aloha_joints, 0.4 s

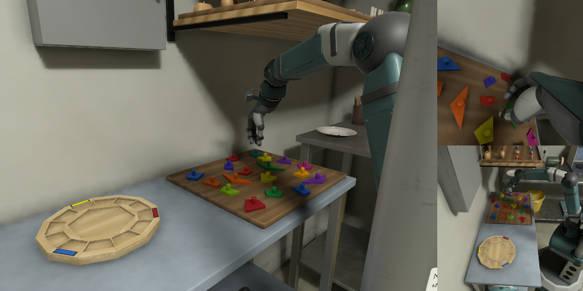R joints -4 15 89 45 0, 627 56 127, -10 0 -99, 99 7 -10, 24, tips 15 27 124, 24 66 125, 7 66 125. Torso joints 395. Base. Camera -217 356 367, 94 -19 -28, -20 -98 1
[-0.072, 0.266, 1.551, 0.781, 0.006, 0.25, 0.015, 0.027, 0.124, 0.024, 0.066, 0.125, 0.007, 0.066, 0.125, 0.395, 0.000, 0.000, 0.000]

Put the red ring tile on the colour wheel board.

[-0.074, 0.300, 1.508, 0.785, 0.006, 0.25, 0.015, 0.027, 0.124, 0.024, 0.066, 0.125, 0.007, 0.066, 0.125, 0.395, 0.000, 0.000, 0.001]
